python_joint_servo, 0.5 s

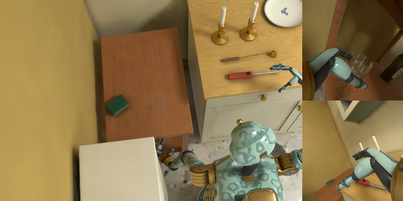R joints 167 47 5 84 51 -66 -32, 402 -181 1013, -14 97 -17, 91 20 37, 81, tips 13 -10 103, 18 89 104, 3 90 105. L joints 40 6 -27 43 45 63 99, 391 387 421, 94 -3 -34, -3 -100 0, 81, tips 13 10 103, 18 -89 104, 3 -90 105. Torso joints 417. Camera -262 292 2499, 40 4 -92, -10 -99 -8
right.servo_j([2.912, 0.814, 0.080, 1.467, 0.892, -1.154, -0.561])
right.gripper.move(0.081)
right.move_thumb(0.013, -0.010, 0.103)
right.move_index(0.018, 0.089, 0.104)
right.move_middle(0.003, 0.090, 0.105)
left.servo_j([0.699, 0.106, -0.463, 0.756, 0.791, 1.105, 1.726])
left.gripper.move(0.081)
left.move_thumb(0.013, 0.010, 0.103)
left.move_index(0.018, -0.089, 0.104)
left.move_middle(0.003, -0.090, 0.105)
torso.move(0.417)

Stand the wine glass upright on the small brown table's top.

left.servo_j([0.681, 0.123, -0.462, 0.690, 0.792, 1.073, 1.696])
left.gripper.move(0.048)
left.move_thumb(0.013, -0.004, 0.104)
left.move_index(0.018, -0.075, 0.106)
left.move_middle(0.003, -0.074, 0.105)
